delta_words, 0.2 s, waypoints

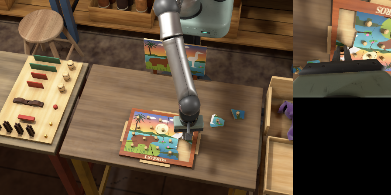R 92 1451 834, 0 100 0, -100 0 -2, 11. Base. Camera 1480, -4 81 58, 100 5 0

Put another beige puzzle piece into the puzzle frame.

R right 1 away 5 tipaway 0 close 2 B500500500
